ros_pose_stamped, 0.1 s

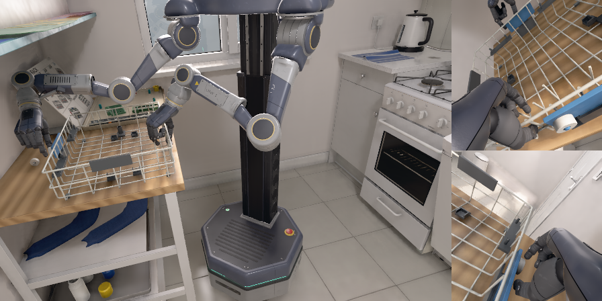R 564 -443 915, 5 18 -98, 66 73 17, 23, tips 15 20 124, 15 74 125, 6 43 74, -10 40 66, -21 39 60. L 330 -162 897, 0 0 -100, -76 65 0, 10, tips 15 -29 124, 15 -64 125, 6 -43 75, -10 -40 66, -21 -39 59. Base. Camera 924 474 1328, -73 -47 -50, -51 86 -6
right_pose: {position: {x: 0.5636, y: -0.4435, z: 0.9155}, orientation: {x: -0.356, y: -0.929, z: -0.095, w: 0.012}}
right_gripper: {position: 0.0231}
right_thumb: {thumb_x: 0.0149, thumb_y: 0.0205, thumb_z: 0.1241}
right_index: {index_x: 0.0150, index_y: 0.0738, index_z: 0.1252}
right_middle: {middle_x: 0.0060, middle_y: 0.0434, middle_z: 0.0739}
right_ring: {ring_x: -0.0103, ring_y: 0.0403, ring_z: 0.0661}
right_little: {little_x: -0.0212, little_y: 0.0392, little_z: 0.0598}
left_pose: {position: {x: 0.3297, y: -0.1617, z: 0.8971}, orientation: {x: 0.421, y: -0.907, z: 0.000, w: 0.001}}
left_gripper: {position: 0.0100}
left_thumb: {thumb_x: 0.0149, thumb_y: -0.0288, thumb_z: 0.1239}
left_index: {index_x: 0.0155, index_y: -0.0642, index_z: 0.1250}
left_middle: {middle_x: 0.0060, middle_y: -0.0435, middle_z: 0.0747}
left_ring: {ring_x: -0.0100, ring_y: -0.0405, ring_z: 0.0665}
left_little: {little_x: -0.0211, little_y: -0.0395, little_z: 0.0595}
base: {forward: 0.0000, left: 0.0000, turn_left: 0.000}

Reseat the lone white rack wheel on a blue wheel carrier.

right_pose: {position: {x: 0.5609, y: -0.4404, z: 0.9154}, orientation: {x: -0.356, y: -0.929, z: -0.095, w: 0.012}}
right_gripper: {position: 0.0232}
right_thumb: {thumb_x: 0.0147, thumb_y: 0.0204, thumb_z: 0.1241}
right_index: {index_x: 0.0148, index_y: 0.0734, index_z: 0.1252}
right_middle: {middle_x: 0.0059, middle_y: 0.0438, middle_z: 0.0736}
right_little: {little_x: -0.0214, little_y: 0.0397, little_z: 0.0594}
left_pose: {position: {x: 0.3297, y: -0.1616, z: 0.8971}, orientation: {x: 0.421, y: -0.907, z: 0.000, w: 0.001}}
left_gripper: {position: 0.0101}
left_thumb: {thumb_x: 0.0150, thumb_y: -0.0287, thumb_z: 0.1239}
left_index: {index_x: 0.0150, index_y: -0.0638, index_z: 0.1249}
left_middle: {middle_x: 0.0059, middle_y: -0.0441, middle_z: 0.0753}
left_ring: {ring_x: -0.0100, ring_y: -0.0406, ring_z: 0.0663}
left_little: {little_x: -0.0209, little_y: -0.0395, little_z: 0.0595}
base: {forward: 0.0001, left: 0.0000, turn_left: 0.000}
